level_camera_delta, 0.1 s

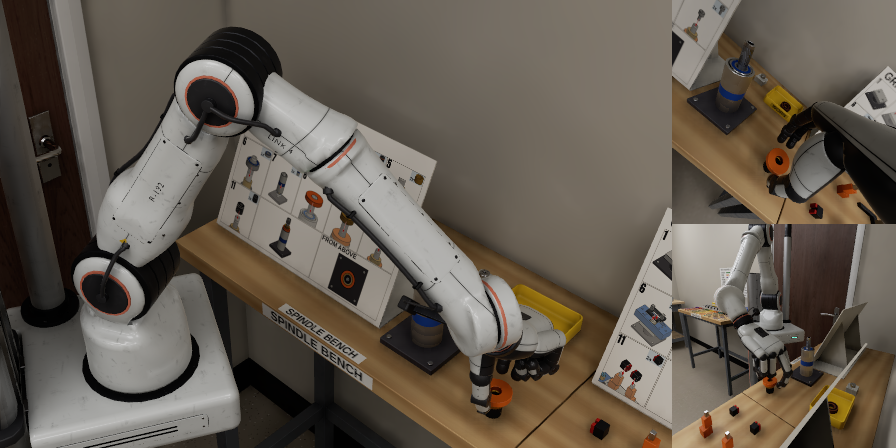R 247 1019 979, 1 100 3, 58 -3 81, 63, tips 21 24 176, 34 109 178, 9 109 178, -14 57 94, -30 56 85. Base. Camera 1078, 0 60 80, 100 -1 0

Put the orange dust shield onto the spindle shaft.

R500507500500500500501t500499500r500500500l500500500 B500500500
